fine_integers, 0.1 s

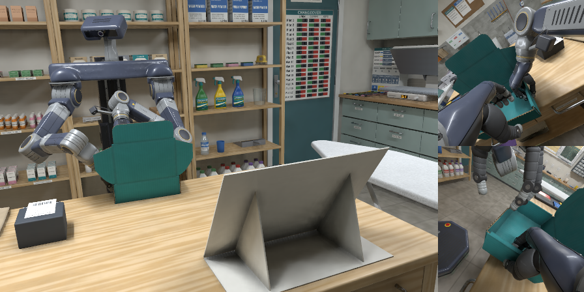R 492 -90 890, -20 0 -98, -4 100 1, 3, tips 16 36 124, 20 55 125, 4 54 126, -12 54 121, -27 52 109. L 409 -48 990, 13 -10 -99, -99 -3 -13, 50, tips 15 -14 124, 21 -79 126, 4 -79 125, -12 -80 121, -27 -82 109. Base. Camera 1773 -190 1347, -90 36 -25, 38 92 -3
49194,-9043,88963,530,-29382,-42,335,1622,3639,12354,1967,5525,12497,445,5423,12557,-1191,5408,12064,-2700,5205,10863,40934,-4801,98992,-22308,21678,-2480,5001,1475,-1430,12419,2100,-7949,12588,362,-7914,12494,-1227,-7973,12150,-2731,-8179,10881,0,0,0

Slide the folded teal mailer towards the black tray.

50633,-6242,88909,394,-29319,28,0,1916,6447,11030,1965,3964,11796,481,4481,12122,-1178,5310,12022,-2672,5139,10859,41319,241,99520,-22235,21492,-1725,5044,1476,-1424,12420,2099,-7963,12586,364,-7922,12492,-1225,-7958,12152,-2738,-8194,10880,-9,14,-1
